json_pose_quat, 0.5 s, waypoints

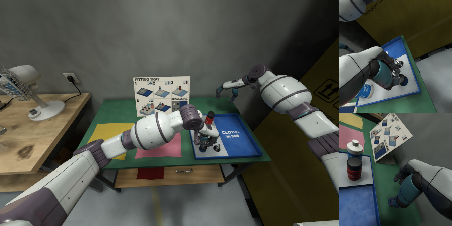R 794 -438 159, 0 1 -100, 61 79 0, 61, tips 21 17 153, 30 99 155, 6 99 155. L 474 -221 106, 0 1 -100, -16 99 0, 11, tips 22 -42 153, 34 -73 155, 9 -73 154. Base. Head -3 46. Camera 163 -5 680, 70 -3 -72, -5 -100 0
{"right": {"position": [0.794, -0.438, 0.159], "rotation": [0.002, -0.325, -0.946, -0.002], "gripper": 0.061, "thumb": [0.021, 0.017, 0.153], "index": [0.030, 0.099, 0.155], "middle": [0.006, 0.099, 0.155]}, "left": {"position": [0.474, -0.221, 0.106], "rotation": [0.002, -0.083, 0.997, 0.003], "gripper": 0.011, "thumb": [0.022, -0.042, 0.153], "index": [0.034, -0.073, 0.155], "middle": [0.009, -0.073, 0.154]}, "base": [0.000, 0.000, 0.000], "head": [-0.048, 0.800]}

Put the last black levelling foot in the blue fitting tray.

{"right": {"position": [0.794, -0.437, 0.159], "thumb": [0.022, 0.018, 0.153], "middle": [0.006, 0.098, 0.155]}, "left": {"position": [0.473, -0.220, 0.099], "rotation": [0.001, -0.082, 0.997, -0.002], "gripper": 0.000, "thumb": [0.024, -0.057, 0.149], "index": [0.032, -0.063, 0.152], "middle": [0.009, -0.068, 0.151]}, "head": [-0.049, 0.800]}
